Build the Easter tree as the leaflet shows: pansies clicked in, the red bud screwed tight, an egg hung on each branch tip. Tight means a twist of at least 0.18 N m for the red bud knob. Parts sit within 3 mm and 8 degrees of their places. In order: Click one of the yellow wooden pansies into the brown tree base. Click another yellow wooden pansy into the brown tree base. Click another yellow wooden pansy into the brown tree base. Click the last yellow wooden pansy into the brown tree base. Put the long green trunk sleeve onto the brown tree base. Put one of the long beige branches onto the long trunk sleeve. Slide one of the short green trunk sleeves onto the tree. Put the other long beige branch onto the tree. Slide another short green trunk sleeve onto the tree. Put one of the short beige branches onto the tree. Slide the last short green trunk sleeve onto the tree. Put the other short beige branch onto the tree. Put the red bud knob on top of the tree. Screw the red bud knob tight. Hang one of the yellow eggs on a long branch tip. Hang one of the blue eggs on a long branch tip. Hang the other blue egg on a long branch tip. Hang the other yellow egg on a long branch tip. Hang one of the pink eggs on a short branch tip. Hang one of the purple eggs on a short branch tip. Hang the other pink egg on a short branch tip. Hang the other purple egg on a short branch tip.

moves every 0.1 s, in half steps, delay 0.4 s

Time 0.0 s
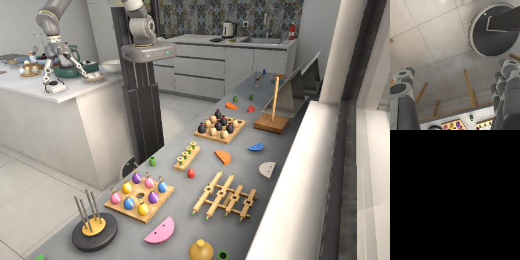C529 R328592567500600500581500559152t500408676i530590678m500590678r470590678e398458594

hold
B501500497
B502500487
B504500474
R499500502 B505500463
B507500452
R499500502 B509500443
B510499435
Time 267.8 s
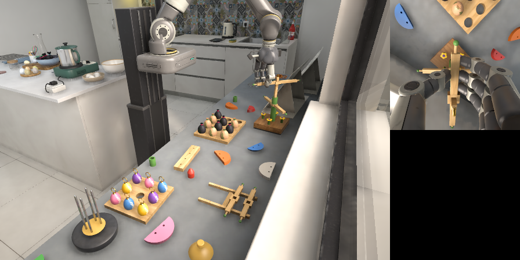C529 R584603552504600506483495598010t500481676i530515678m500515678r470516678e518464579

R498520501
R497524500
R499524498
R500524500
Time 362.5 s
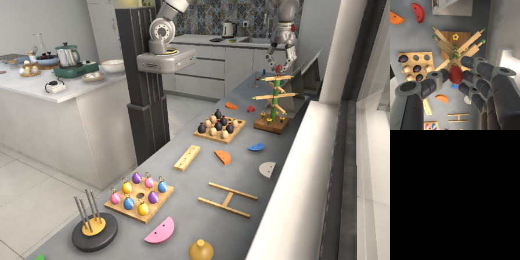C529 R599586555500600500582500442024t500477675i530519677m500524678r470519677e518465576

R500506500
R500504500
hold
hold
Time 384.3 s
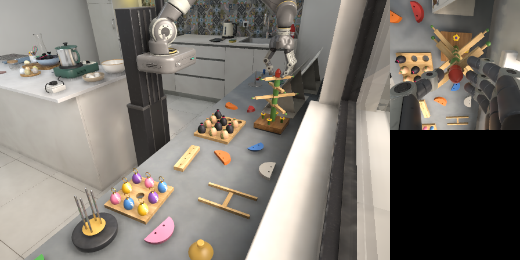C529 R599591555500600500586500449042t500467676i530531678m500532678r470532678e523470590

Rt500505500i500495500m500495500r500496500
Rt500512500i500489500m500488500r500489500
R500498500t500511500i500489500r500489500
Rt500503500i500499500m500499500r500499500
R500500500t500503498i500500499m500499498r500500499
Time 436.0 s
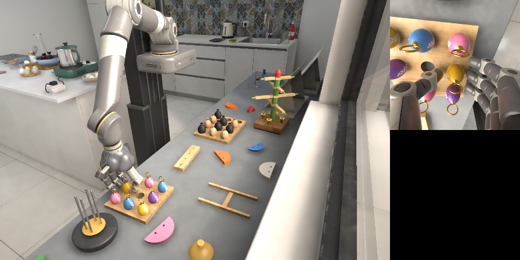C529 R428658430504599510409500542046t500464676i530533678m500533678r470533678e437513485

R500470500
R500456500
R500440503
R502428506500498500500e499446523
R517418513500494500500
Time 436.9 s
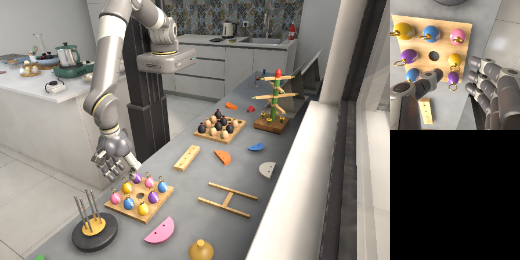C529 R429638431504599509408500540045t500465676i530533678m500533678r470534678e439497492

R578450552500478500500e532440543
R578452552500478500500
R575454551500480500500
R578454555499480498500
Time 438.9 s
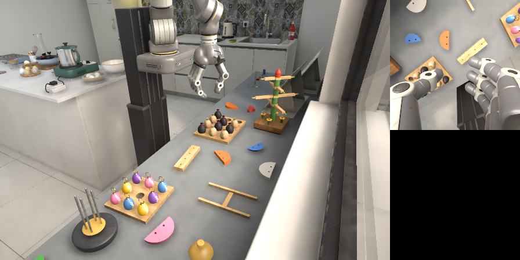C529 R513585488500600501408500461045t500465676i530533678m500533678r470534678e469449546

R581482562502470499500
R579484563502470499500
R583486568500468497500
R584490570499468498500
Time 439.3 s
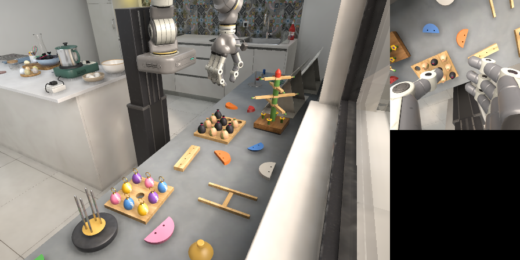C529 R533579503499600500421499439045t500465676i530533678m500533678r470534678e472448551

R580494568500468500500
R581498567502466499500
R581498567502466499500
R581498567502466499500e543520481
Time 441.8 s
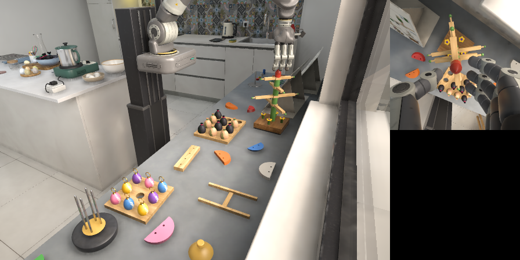C529 R599582556500600500494500400045t500465676i530533678m500533678r470534678e513467545

R500524500e508510491
R498522501e508510491
R497520500e506508495
R499516498e505506496
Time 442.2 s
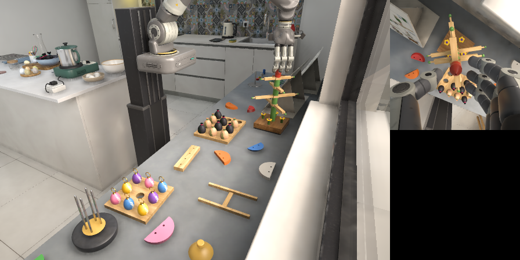C529 R600586555500600500494500400045t500465676i530533678m500533678r470534678e514468545

R502510499
R502506499
hold
hold
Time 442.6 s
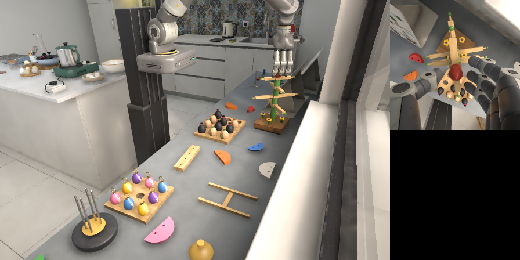C529 R599590555500600500494500400045t500465676i530533678m500533678r470534678e515470543

hold
Rt500504500i500495500m500496500r500495500
hold
Rt500504500m500496500
Rt500504500i500495500m500496500r500495500
Rt500504500i500495500m500496500r500495500
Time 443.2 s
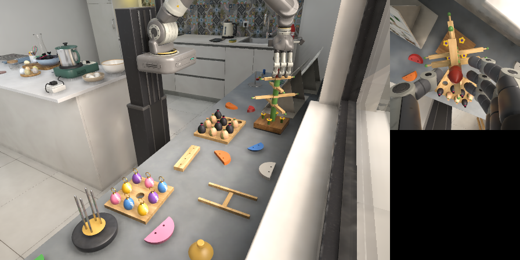C529 R600591555500600500494500400045t500465676i530533678m500533678r470534678e516470543

Rt500504500m500496500
Rt500504500i500495500m500496500r500495500
Rt500504500i500495500m500496500r500495500
Rt500504500m500496500
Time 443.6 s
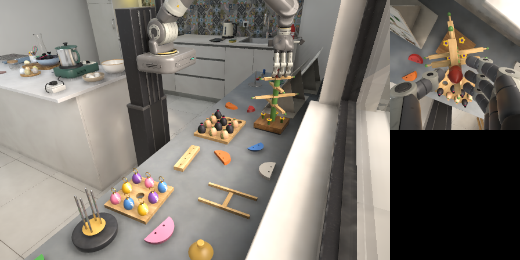C529 R600591555500600500494500400036t500469676i530527678m500528678r470528678e516470543

Rt500504500i500495500m500501500r500495500
Rt500504500i500495500r500495500
Rt500499500
Ri500495500r500495500
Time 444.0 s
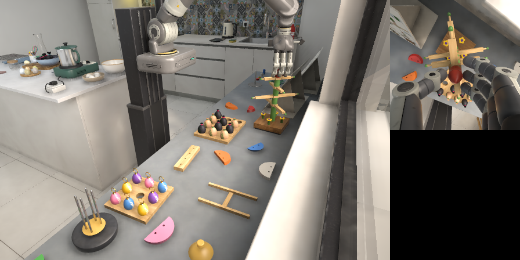C529 R600591555500600500494500400028t500473675i530521678m500525678r470522678e516470543

Ri500495500r500495500
Rr500495500
Ri500495500r500495500
Ri500495500r500495500
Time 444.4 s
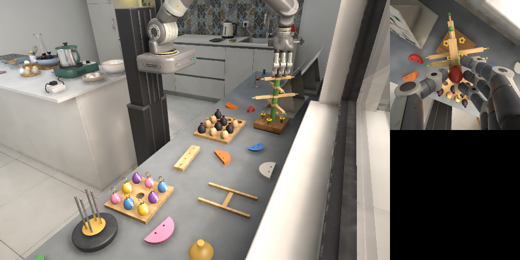C529 R600591556500600500494500400028t500475676i530516678m500526678r470517678e516470543

Ri500495500r500495500
Rt500503499i500499499m500498499r500499499
Rt500512496i500496497m500493498r500495497
Rt500503500i500498500m500497500r500498500
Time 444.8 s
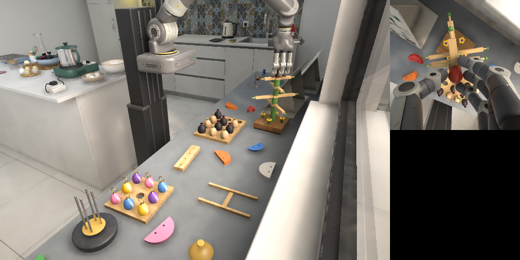C529 R600591555500600500494500400029t500474676i530511678m500526678r470511678e516470543

Rt500501500i500500501m500499500r500500501
R499498498500502500500t500508497i500497499m500495498r500497499
Rt500517493i500493496m500490497r500493496
Rt500521491i500491495m500489496r500491495
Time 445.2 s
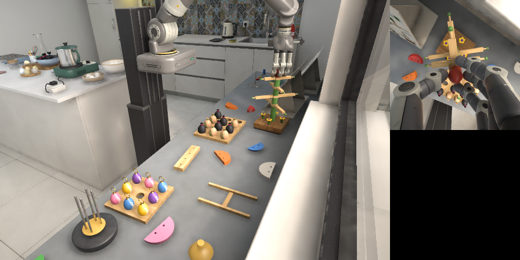C529 R600591556500600500494500400025t500477675i530507676m500525678r470506676e516471543

Rt500520492i500493497m500488497r500493497
Rt500518493m500486496
Rm500485496
Ri500498500m500484495r500498500
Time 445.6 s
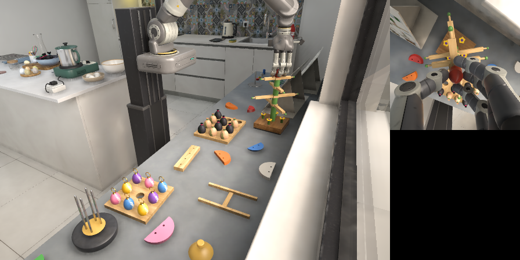C529 R600591556500600500494500400024t500478675i530503675m500525677r470503675e516470543

hold
R500498497500502500500t500517493
Rm500483495
hold
Ri500499500
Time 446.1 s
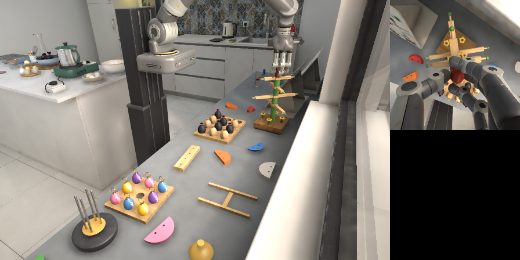C529 R599591556500600500493500400023t500480674i530497673m500526678r470496673e516470543

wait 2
R499500496500502500500
hold
R499500496500502500500
hold
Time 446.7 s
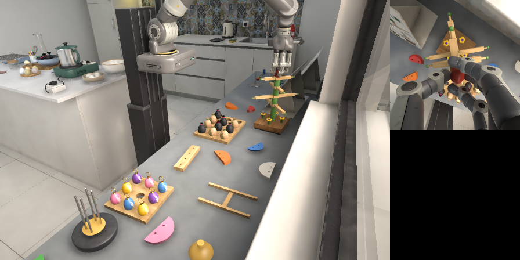C529 R600591556499600500493500400023t500480674i530496673m500526678r470496673e516470544

hold
R499500496502502499500
R499500496502504499500
R499498496500504500500
hold
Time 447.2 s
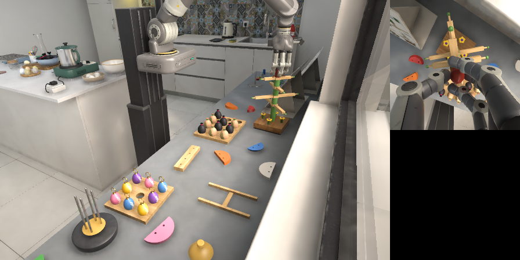C529 R600591556499600500491500400023t500480674i530495673m500526678r470496673e516470544

hold
R499500496500504500500
R499500498500506500500
hold
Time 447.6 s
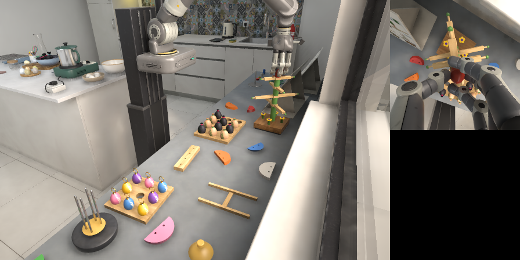C529 R600591556500600500490500401023t500480674i530495673m500526678r470496673e516470544

hold
R499498496m500481494r500499500
hold
R499498496500504500500
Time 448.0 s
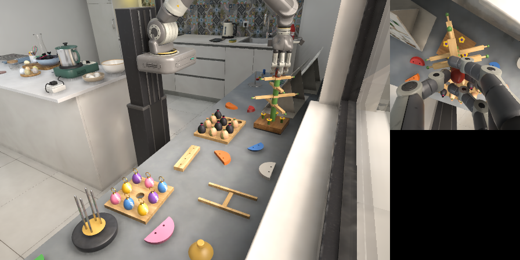C529 R600591556500600500487500401023t500481674i530495673m500527678r470496673e516470544

R499498496500506500500
R499498496502506499500
hold
R500498497500502500500
hold
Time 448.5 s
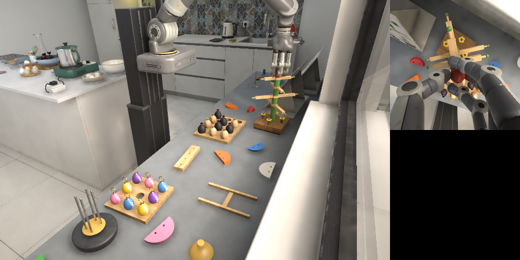C529 R600591556500600500485500401023t500481674i530495673m500527678r470495673e516470545

hold
hold
R500498497500504500500
R499498498500508500500
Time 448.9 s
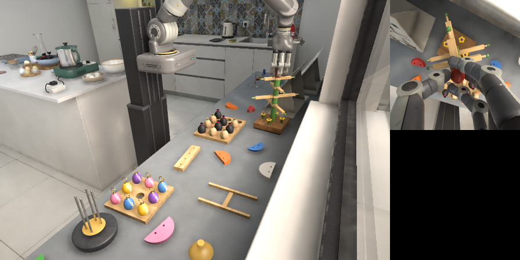C529 R600591556500600500484500401023t500481674i530495673m500527678r470495673e516470545

hold
hold
hold
R499498498500506500500
R500498500500512500500
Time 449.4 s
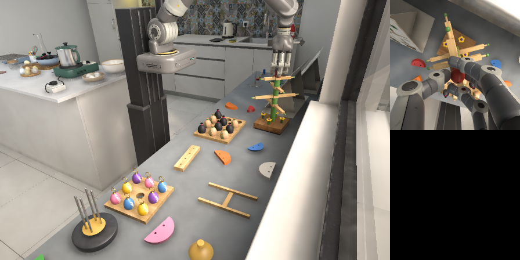C529 R600591556500600500480500402023t500481674i530495673m500527678r470495673e516470545

hold
hold
R499498498502502499500t500515494m500479493
hold
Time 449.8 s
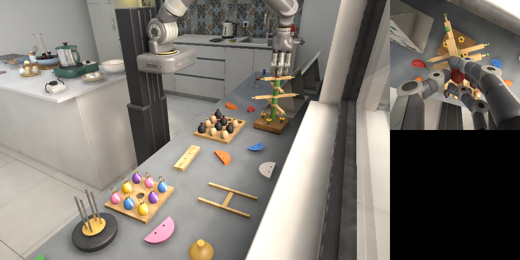C529 R600591556500600500478499403023t500481674i530495673m500527678r470495673e516470545

R500498500500504500500
R500498500500510500500
R500498500500510500500
hold
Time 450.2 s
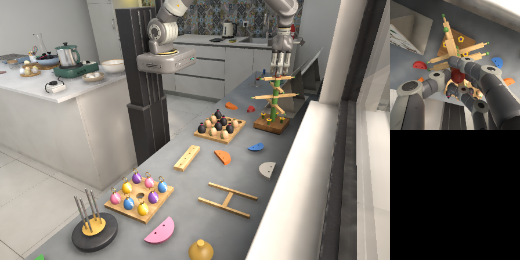C529 R600591556500600500475500403023t500481674i530495673m500527678r470495673e516470545

hold
hold
hold
hold
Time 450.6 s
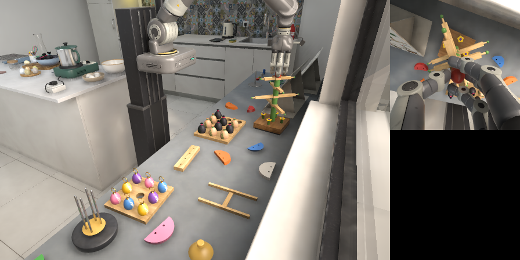C529 R600591556500600500471500404023t500481674i530495673m500527678r470495673e516470546

hold
hold
hold
R500500500
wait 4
R500502500
hold
hold
hold
R499504498
hold
hold
R499504498501508502500
R499504498501514502500
hold
Rt500514495i500499500m500478492
hold
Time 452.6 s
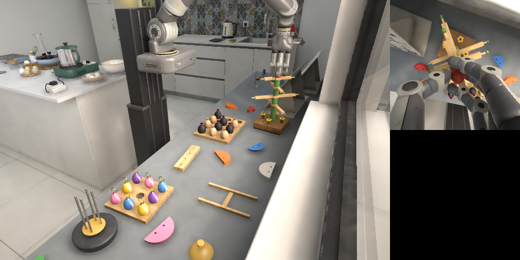C529 R600591556500600500469500405023t500481674i530495673m500527678r470495673e517470546

hold
R500504500500510500500
R500504500500516500500
hold
R500504500502504499500
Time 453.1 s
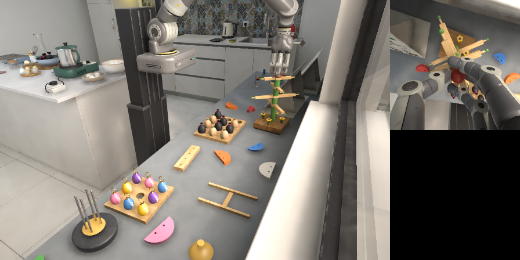C529 R600591556500600500465500406023t500481674i530495673m500527678r470495673e517470546

hold
R499504498500502500500
hold
hold
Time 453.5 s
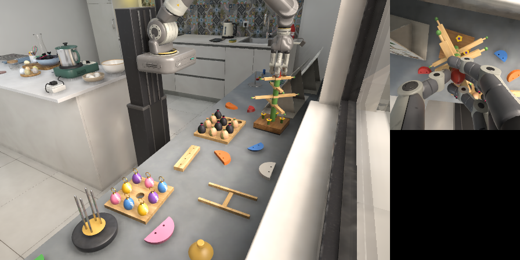C529 R600592556500600500459500409022t500481674i530495673m500527678r470495673e517469547

R500504500501510502500
R500504500501516502500
R498504501500512500500
hold
